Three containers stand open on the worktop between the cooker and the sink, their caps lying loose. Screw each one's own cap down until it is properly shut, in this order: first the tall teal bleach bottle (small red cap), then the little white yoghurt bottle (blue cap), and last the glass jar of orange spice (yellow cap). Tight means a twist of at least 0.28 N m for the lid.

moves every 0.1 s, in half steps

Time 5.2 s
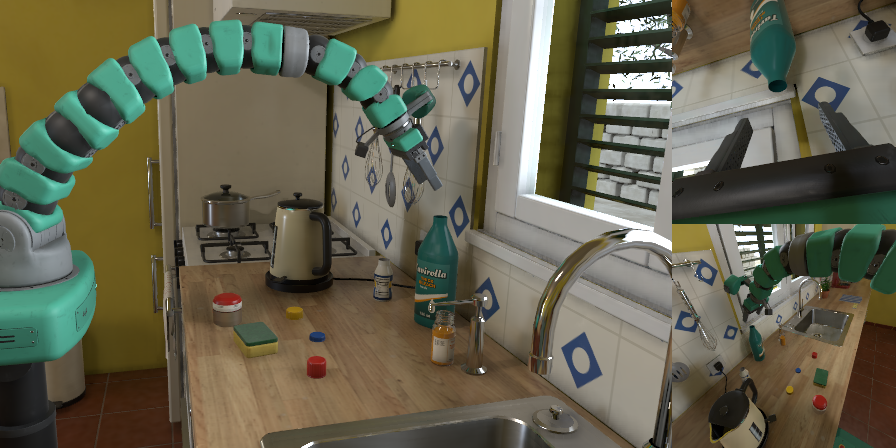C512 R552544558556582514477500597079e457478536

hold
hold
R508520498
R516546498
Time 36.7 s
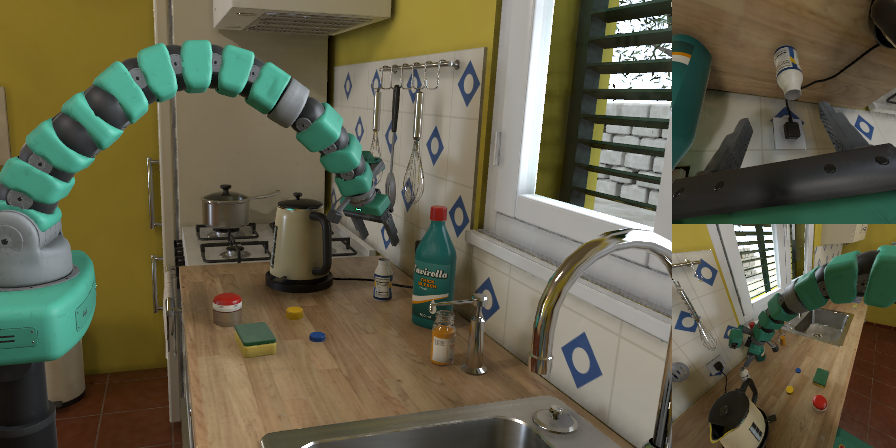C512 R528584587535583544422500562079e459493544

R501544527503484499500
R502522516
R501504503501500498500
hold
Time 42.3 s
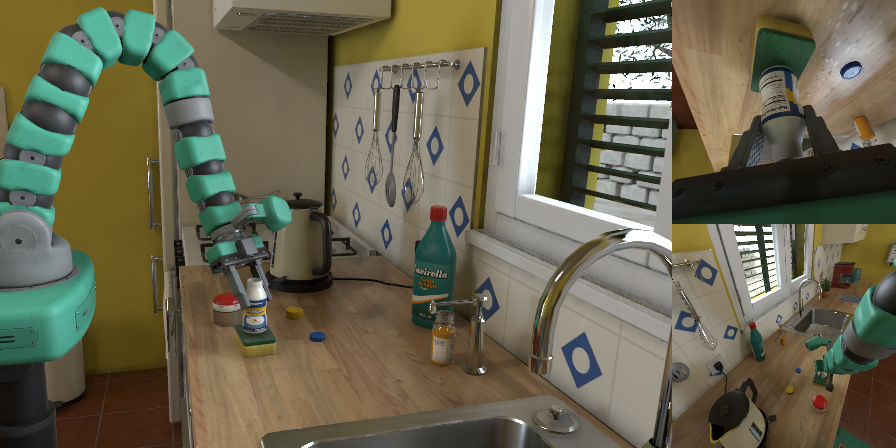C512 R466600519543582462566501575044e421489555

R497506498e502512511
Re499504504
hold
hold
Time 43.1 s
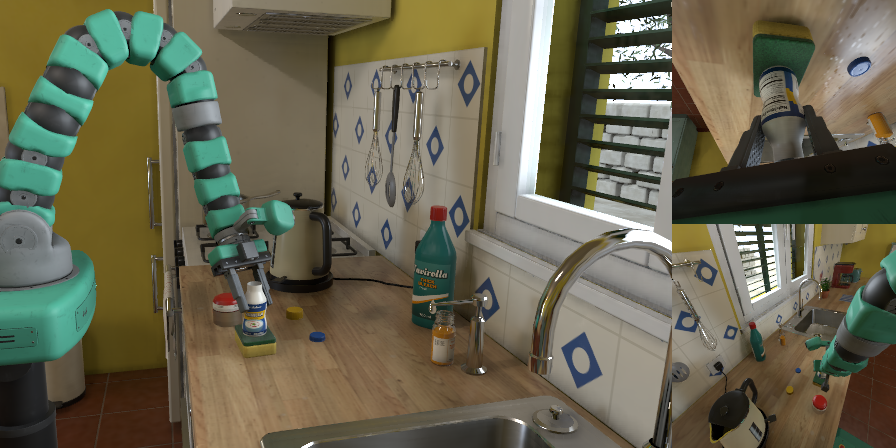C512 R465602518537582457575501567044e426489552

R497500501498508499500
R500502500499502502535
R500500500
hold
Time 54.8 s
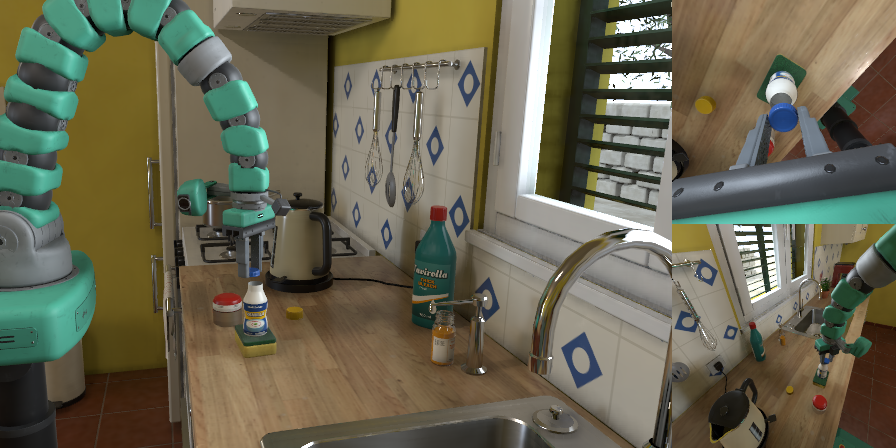C512 R462585521500600500457500410032e428469520

R504508498
R504508498
R503508499
R503508499
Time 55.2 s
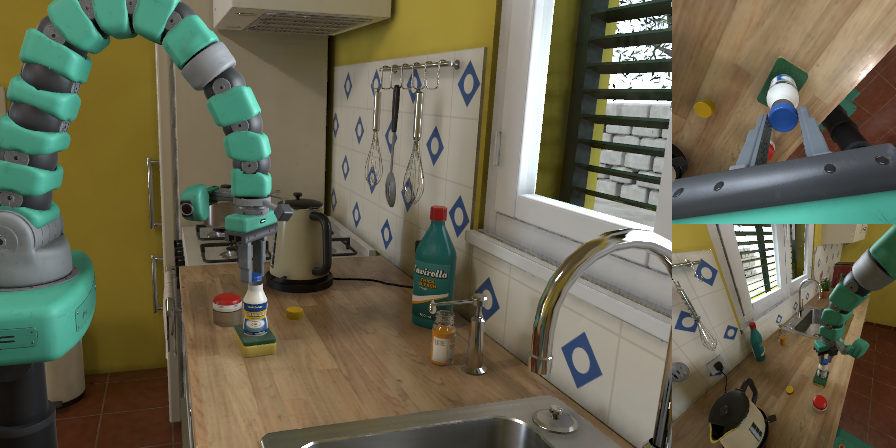C512 R463588520500600500457500410032e430470520

R503506499
R501506498
R500508500
R497508501
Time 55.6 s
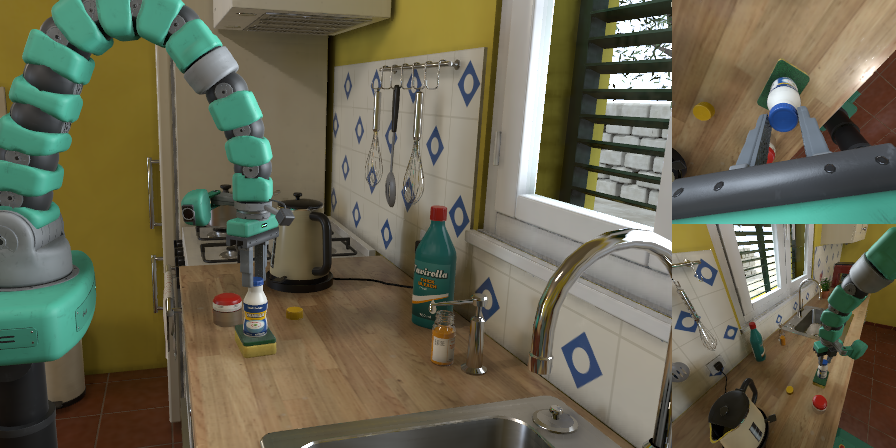C512 R464590520501600500457500410032e431472519

R497512501
R500496500
hold
hold
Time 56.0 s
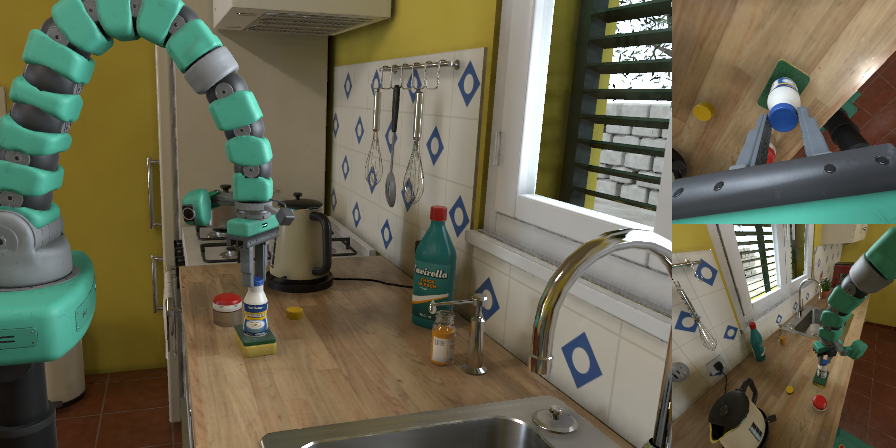C512 R464589520501600500457500410032e431472519

hold
hold
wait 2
R501500498500508500500
R501506498500544500500
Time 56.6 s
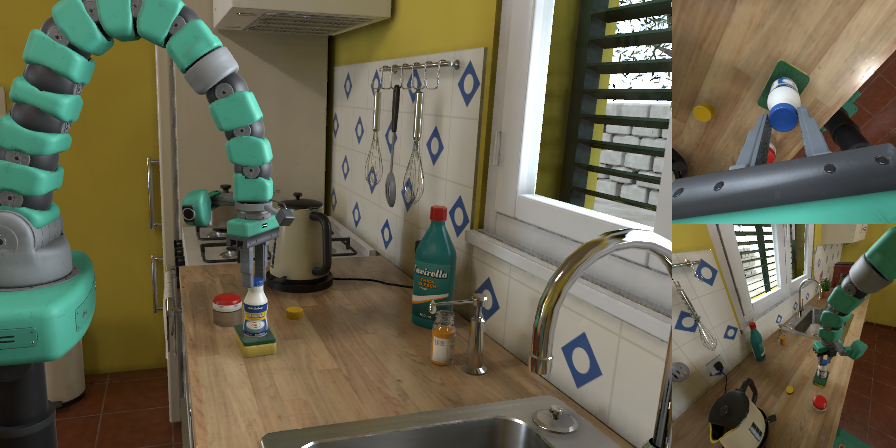C512 R464590520501600500455500411032e431472520

R500512500500582500500
R500516500500600500500
R501518498503604499500
R501520498503606499500e509522530
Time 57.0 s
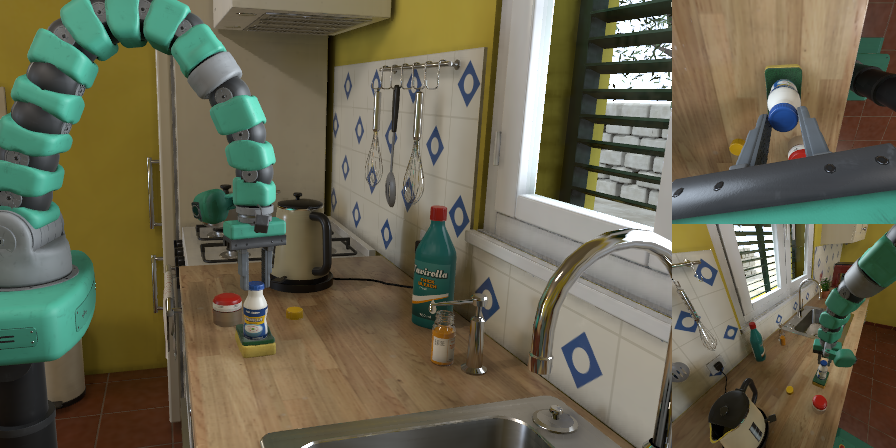C512 R465592520500600499409500459032e432474526

R500522500503604499500e508526534
R500520500501606498500e506526531
R502516497501606498500e504524527
R502514497501604498500e501524527
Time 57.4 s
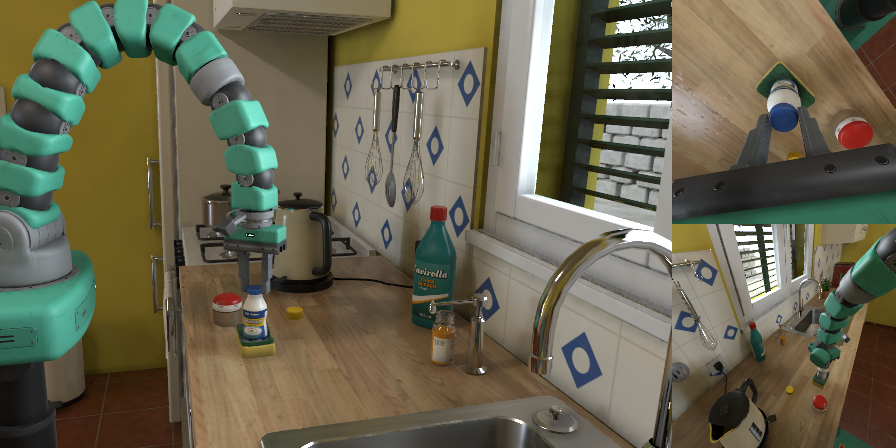C512 R465594520500600500407500536032e432478533

R502512497500596500500
R501512498500560500500
R501512498498522499500
hold
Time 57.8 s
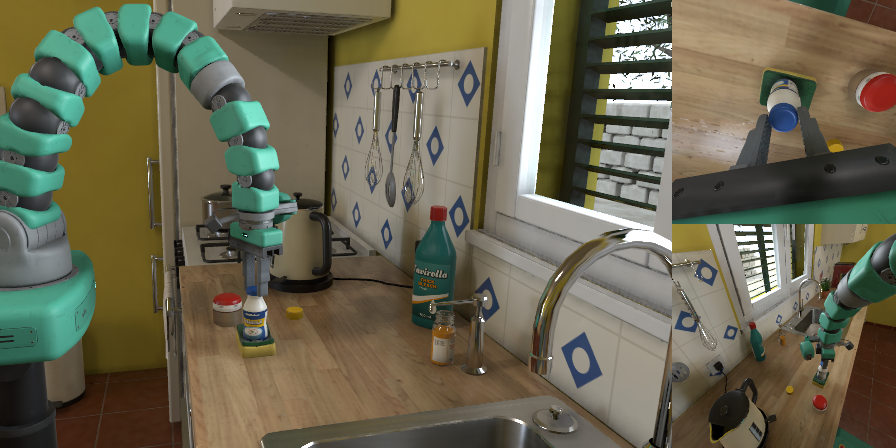C512 R465594520500600500432500573032e431480537

hold
R501512498500544500500
R502514497499588497500
R502514497498606499500
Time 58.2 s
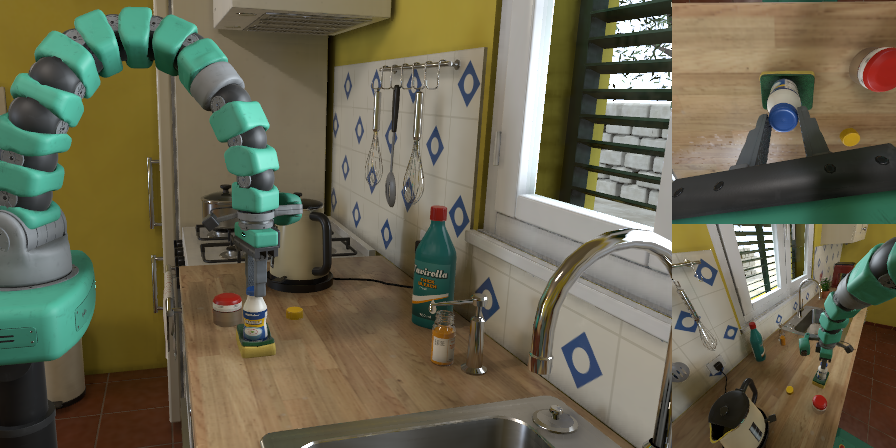C512 R465594520500600500459500591032e431482539

R501514496498606499500e498534528
R502516497499606497500e496536527
R501516496499606497500
R501518496498604499500
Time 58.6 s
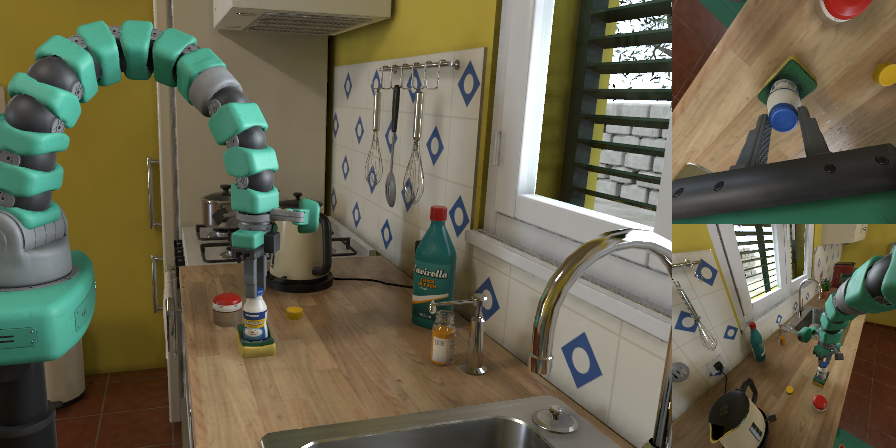C512 R465595520500600501536499593032e429487544

R501518496498606499500
R501520496498606499500e503522509
R499520497497606501500e505516506
R499520497497606501500
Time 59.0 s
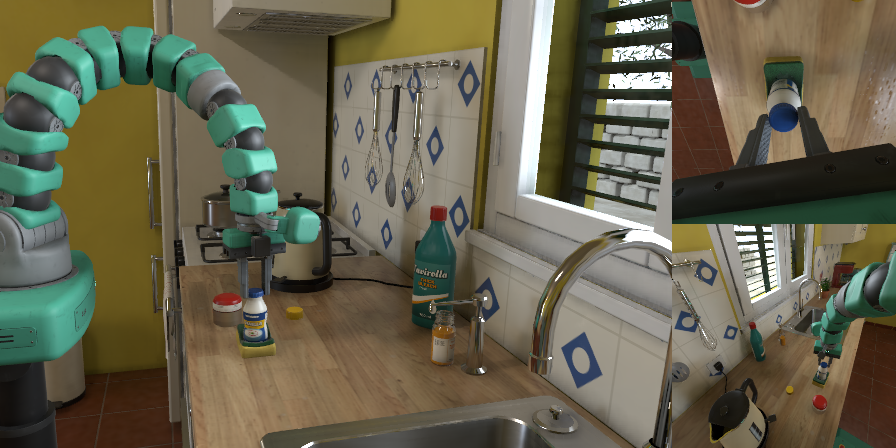C512 R465595519501600501592499540032e428489546

R498522499497604501500e511514502
R498522499497606501500
R500520500497606501500
R500520500499606502500e509512501
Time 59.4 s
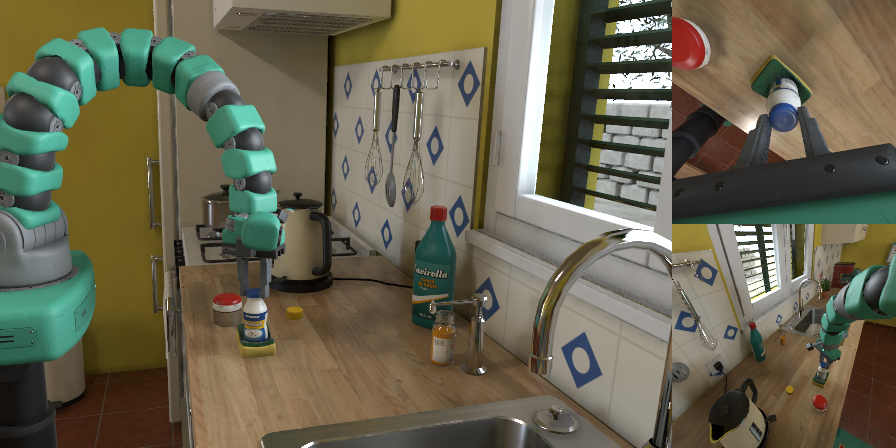C512 R464595520501600501593499462032e427490547

R498520499500604500500
R498520499500604500500e509514501
R500520500499598502500e510512500
R501520498499560502500e513512499
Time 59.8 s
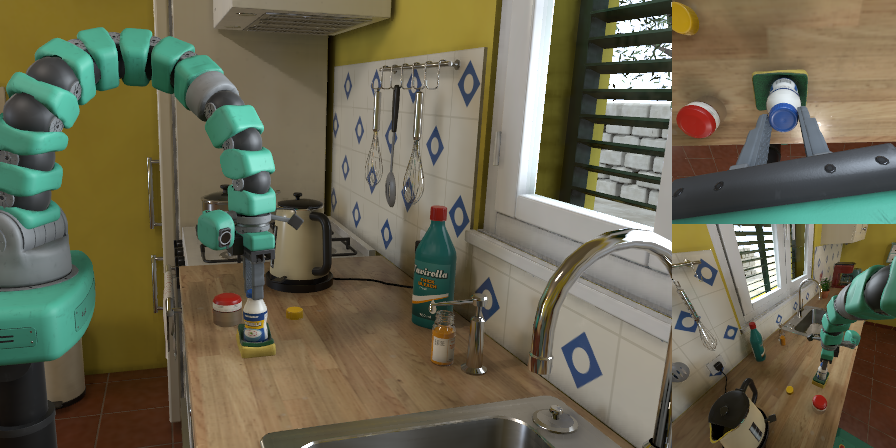C512 R464595520501600501541501409032e427489547

R500520500499522502500e512514501
R501520498e512514501
Re510512500
R501520498497502501500
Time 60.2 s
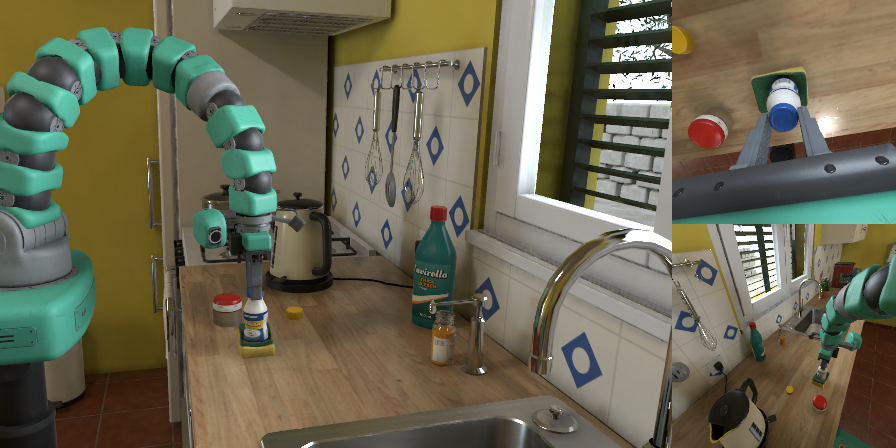C512 R464595520501600501533501405032e427489547

hold
R501520498497508501500
R501520498499546502500
R500522500500586500500e511512498
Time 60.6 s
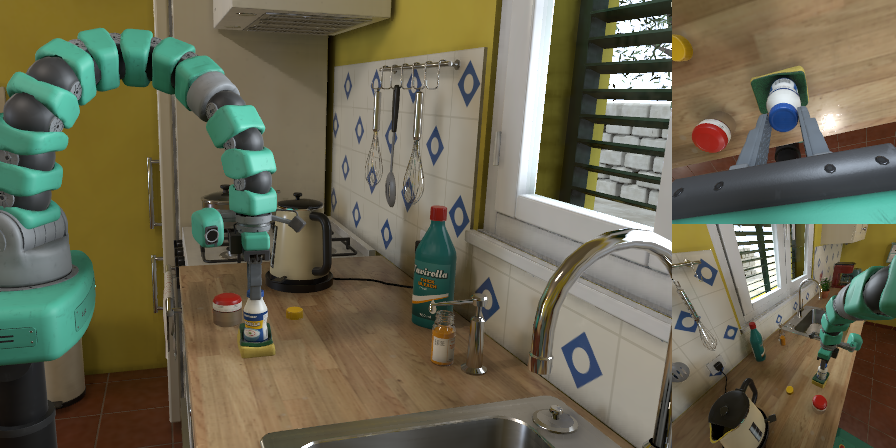C512 R464595520501600501519501402032e427490548

R500522500500604500500e511512498
R500522500499600502500
R501522498499564502500
R501522498
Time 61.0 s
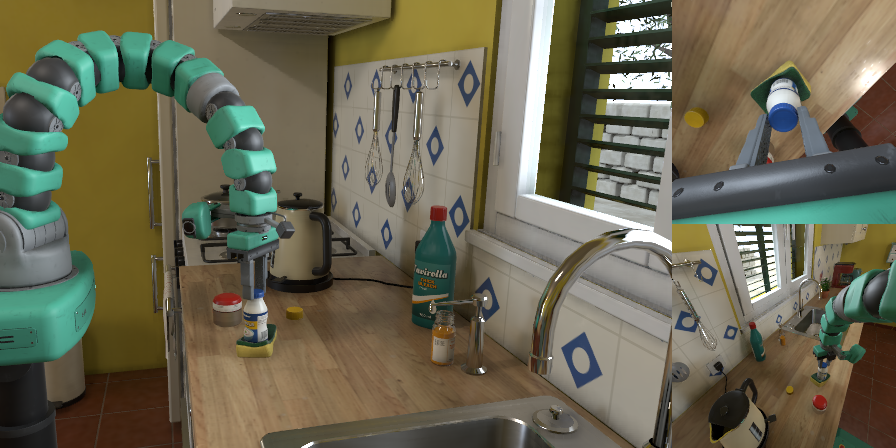C512 R464596520501600500456501410032e426491549

hold
R500522500499504502500
hold
hold
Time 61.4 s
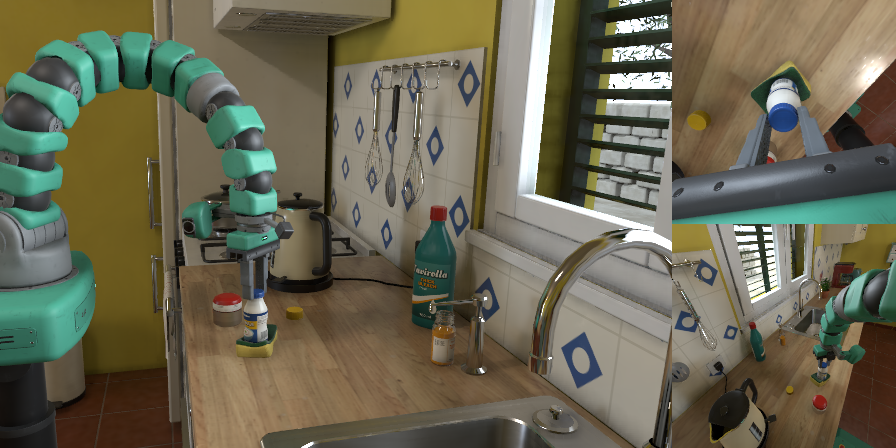C512 R464596520501600500455501411032e427491548

R499518497499460502500
R499512497499422502500
R499500497499424502500
R498490499497440501500
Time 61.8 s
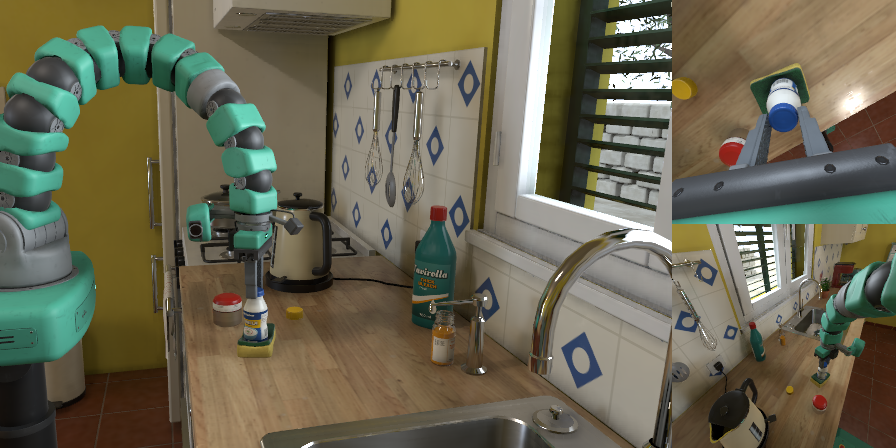C512 R464594520501600501496501400032e427488546

R498482499497458501500
R499480497497466501500
R499486497500464500500e498494499
R498494499500460500540e499494497
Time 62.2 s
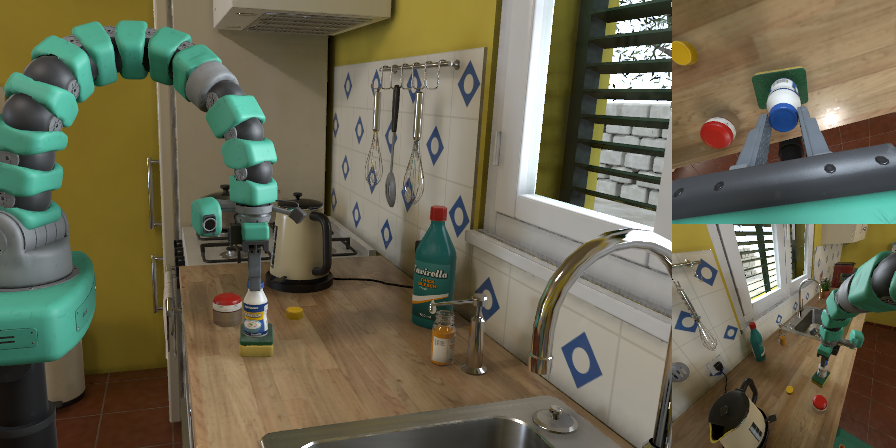C512 R464591520500600500526500403032e426485546

R500496500500474500540
R500496500500490500540
R500496500500500500529
hold
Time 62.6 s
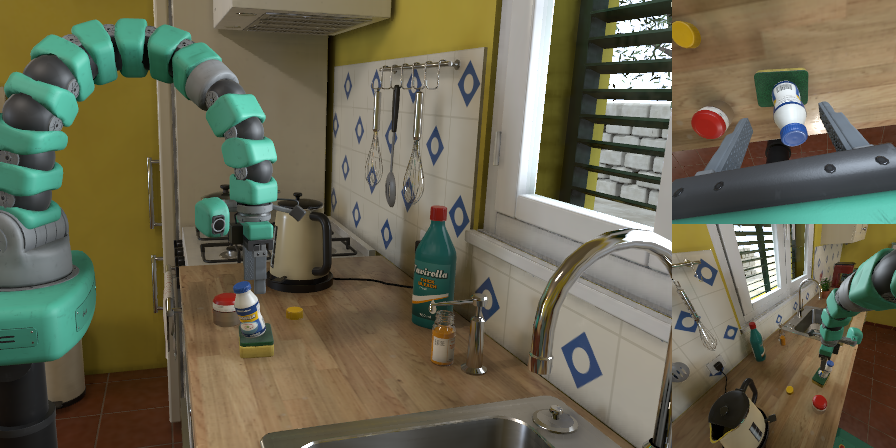C512 R464590520500600500537500407079e426484545

hold
R498498499500494500500
R498494499500470500500
R500490500500444500500
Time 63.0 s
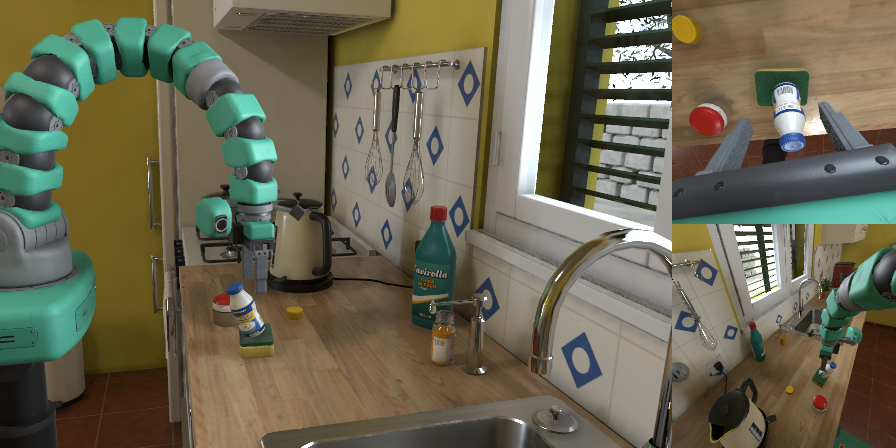C512 R464590520500600501545500411079e426483544

R500490500498430499500
R498494499494428498500
R499502497486428495500
R501512498475430490500
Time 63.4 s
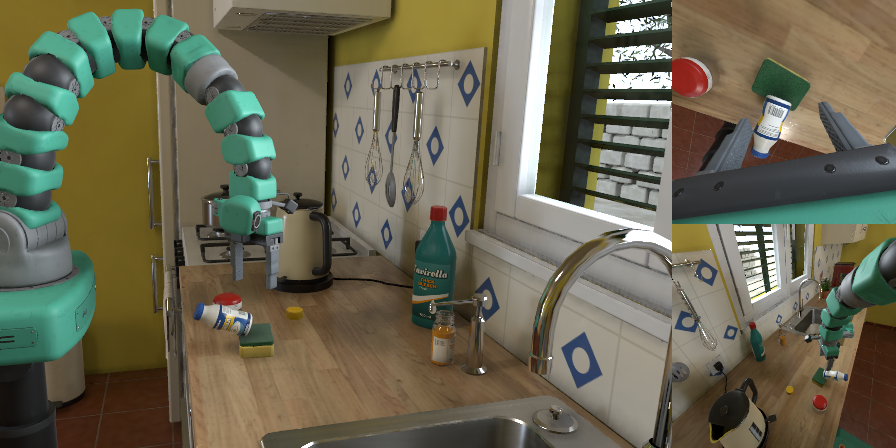C512 R464589519502600496585496447079e426480544

R505522496462428489500
R503528495454430490500
R503530492450432492500
R503530495446434494500
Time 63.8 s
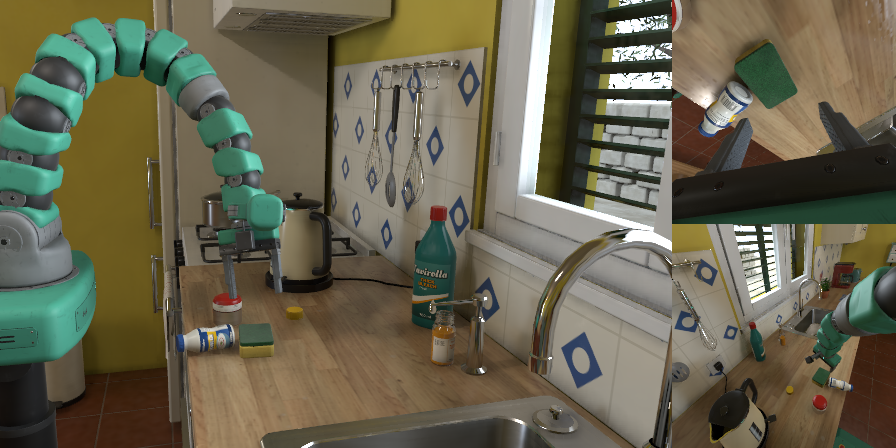C512 R465596518517594471598482502079e419488559

R502526497447436503500
R504522498454440510500
R504516498468454512500
R500508500483472510460
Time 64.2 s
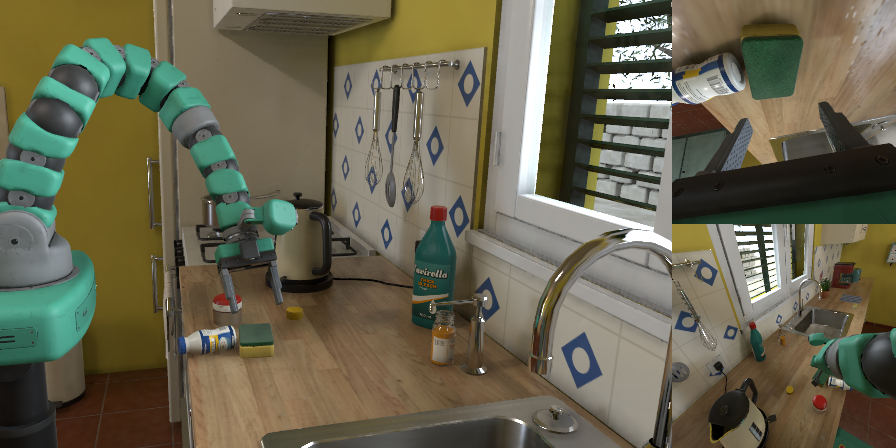C512 R466602518530583452588496547079e413503574

R498500499493486507460
R498498499497496501460
R500498500500500500460
R500498500500500500461
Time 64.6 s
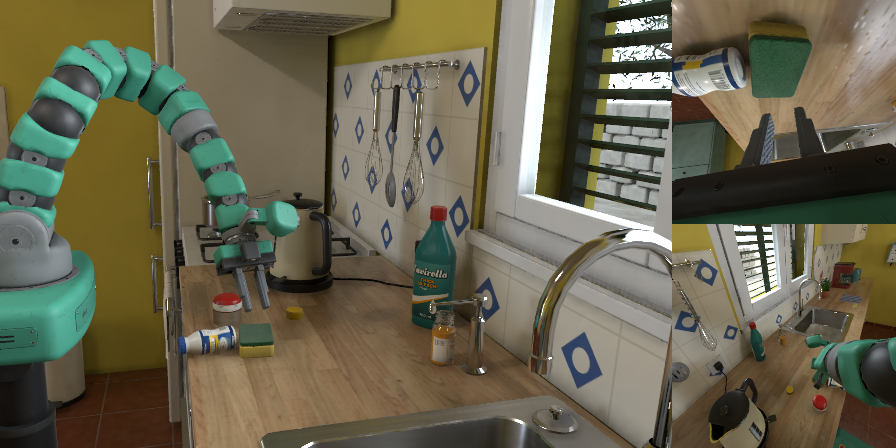C512 R466602518530582451585500553024e412504574

hold
hold
hold
R498496499
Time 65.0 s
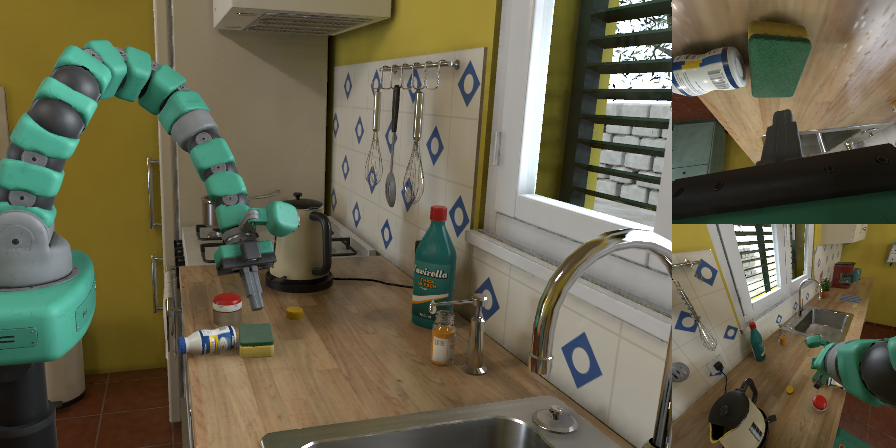C512 R466602518530582451585500553000e412504574

R498486499
R498478499
R498482499
hold
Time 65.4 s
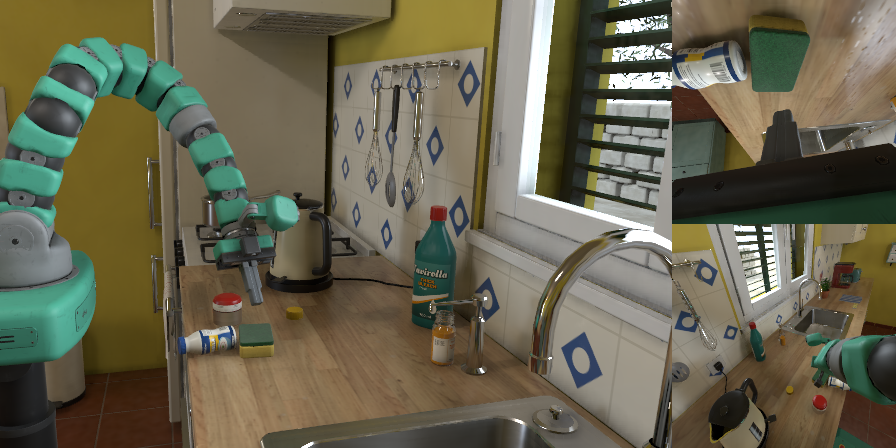C512 R466599518531582451585500553000e411502574

hold
hold
hold
hold
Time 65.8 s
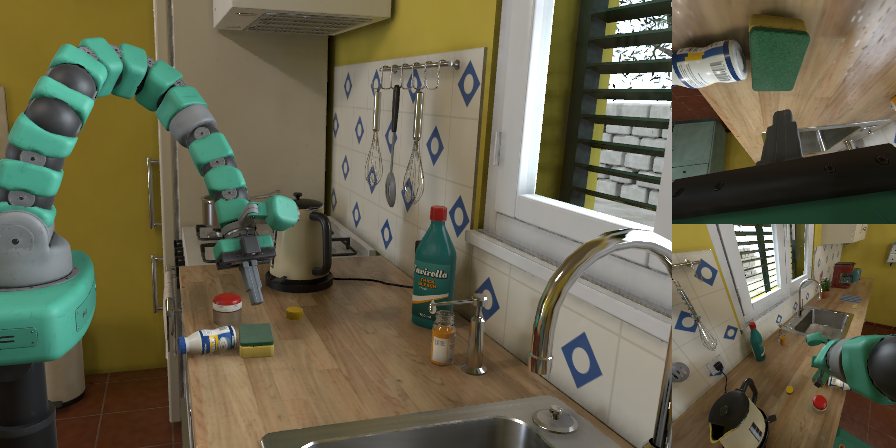C512 R466599518530582451585500553000e411502574

Re494504501
hold
R500496500e494504498
Re492506497
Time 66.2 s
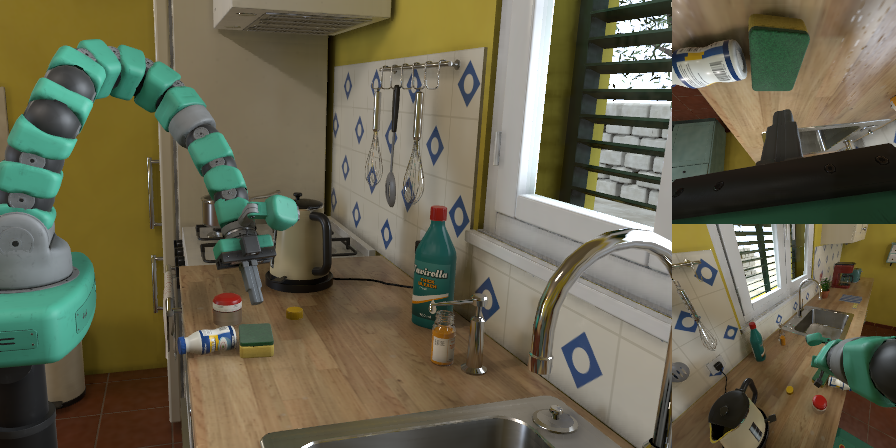C512 R466599518530582451585500553000e410502574

Re489508498
Re489508498
Re491508496
Re488510497
